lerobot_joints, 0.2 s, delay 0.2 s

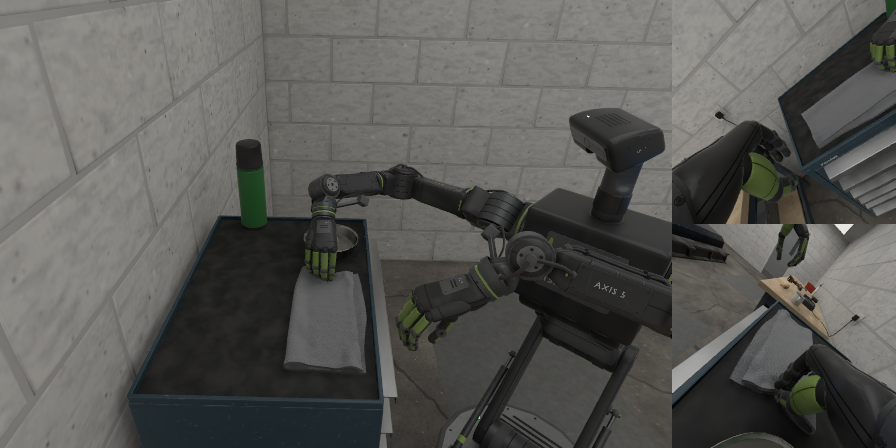R joints 137 95 -125 91 124 -69 -52, 416 -459 18, 14 15 -98, 68 70 21, 0, tips 14 39 124, 20 52 126, 4 53 125, -12 47 122, -28 49 109. L joints 111 12 -87 80 87 -58 30, 536 -105 142, 13 -12 -99, -70 69 -17, 26, tips 15 -26 124, 21 -67 125, 4 -68 126, -13 -68 122, -28 -70 109. Torso joints 349. Camera 1040 188 673, -61 -62 -49, -72 70 2
{"right_j1.pos": 136.9, "right_j2.pos": 94.9, "right_j3.pos": -125.3, "right_j4.pos": 91.2, "right_j5.pos": 124.1, "right_j6.pos": -69.2, "right_j7.pos": -51.7, "right_grip.pos": 0, "right_thumb_x.pos": 14.1, "right_thumb_y.pos": 39.4, "right_thumb_z.pos": 124.4, "right_index_x.pos": 20.1, "right_index_y.pos": 52.4, "right_index_z.pos": 126.0, "right_middle_x.pos": 4.5, "right_middle_y.pos": 53.0, "right_middle_z.pos": 125.5, "right_ring_x.pos": -12.3, "right_ring_y.pos": 47.5, "right_ring_z.pos": 121.7, "right_little_x.pos": -28.0, "right_little_y.pos": 49.1, "right_little_z.pos": 109.1, "left_j1.pos": 110.9, "left_j2.pos": 12.3, "left_j3.pos": -87.5, "left_j4.pos": 80.4, "left_j5.pos": 87.0, "left_j6.pos": -58.1, "left_j7.pos": 30.4, "left_grip.pos": 27, "left_thumb_x.pos": 15.3, "left_thumb_y.pos": -26.5, "left_thumb_z.pos": 124.3, "left_index_x.pos": 20.8, "left_index_y.pos": -67.3, "left_index_z.pos": 125.4, "left_middle_x.pos": 4.0, "left_middle_y.pos": -67.7, "left_middle_z.pos": 125.6, "left_ring_x.pos": -12.9, "left_ring_y.pos": -68.2, "left_ring_z.pos": 121.6, "left_little_x.pos": -28.0, "left_little_y.pos": -69.9, "left_little_z.pos": 108.7, "t1.pos": 348.6}

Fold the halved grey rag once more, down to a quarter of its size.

{"right_j1.pos": 137.0, "right_j2.pos": 94.5, "right_j3.pos": -124.5, "right_j4.pos": 91.1, "right_j5.pos": 124.0, "right_j6.pos": -69.8, "right_j7.pos": -50.9, "right_grip.pos": 0, "right_thumb_x.pos": 19.3, "right_thumb_y.pos": 73.8, "right_thumb_z.pos": 105.9, "right_index_x.pos": 19.0, "right_index_y.pos": 30.6, "right_index_z.pos": 116.1, "right_middle_x.pos": 4.9, "right_middle_y.pos": 41.9, "right_middle_z.pos": 119.8, "right_ring_x.pos": -12.2, "right_ring_y.pos": 46.6, "right_ring_z.pos": 121.4, "right_little_x.pos": -27.9, "right_little_y.pos": 49.0, "right_little_z.pos": 109.0, "left_j1.pos": 110.9, "left_j2.pos": 12.3, "left_j3.pos": -87.4, "left_j4.pos": 80.4, "left_j5.pos": 87.0, "left_j6.pos": -58.1, "left_j7.pos": 30.4, "left_grip.pos": 28, "left_thumb_x.pos": 15.2, "left_thumb_y.pos": -25.9, "left_thumb_z.pos": 124.8, "left_index_x.pos": 20.9, "left_index_y.pos": -67.2, "left_index_z.pos": 125.5, "left_middle_x.pos": 4.1, "left_middle_y.pos": -67.7, "left_middle_z.pos": 125.7, "left_ring_x.pos": -12.8, "left_ring_y.pos": -67.6, "left_ring_z.pos": 121.7, "left_little_x.pos": -27.9, "left_little_y.pos": -70.0, "left_little_z.pos": 108.7, "t1.pos": 348.6}
